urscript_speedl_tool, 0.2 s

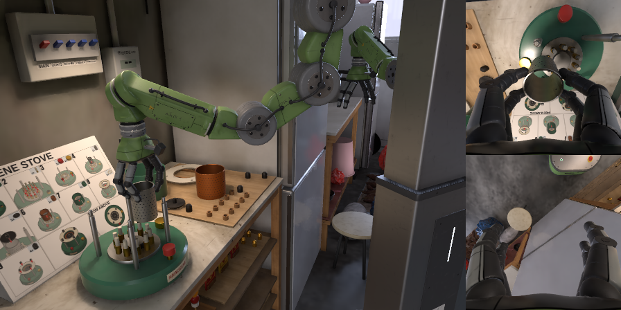R 499 271 1382, 0 100 0, -91 0 -41, 126, tips 18 -74 147, 18 74 147, -18 74 147, -18 -74 147. L -245 356 778, 0 100 1, -52 1 -85, 46, tips 19 31 146, 18 -31 146, -18 -31 146, -18 30 146. Base. Camera 542, -1 33 95, 100 4 0

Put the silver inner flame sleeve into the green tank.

speedl(in_tool([0.000, 0.000, 0.000, 0.00, 0.00, 0.00]), a=5) # right
rq_move(0) # right
set_thumb([0.000, 0.000, 0.000]) # right
set_index([0.000, 0.000, 0.000]) # right
set_middle([0.000, 0.000, 0.000]) # right
set_ring([0.000, 0.000, 0.000]) # right
speedl(in_tool([0.013, 0.148, 0.001, 0.00, 0.00, 0.00]), a=5) # left
rq_move(191) # left
set_thumb([0.000, 0.000, 0.000]) # left
set_index([0.000, 0.000, 0.000]) # left
set_middle([0.000, 0.000, 0.000]) # left
set_ring([0.000, 0.000, 0.000]) # left
set_base([0.000, 0.000, 0.00])
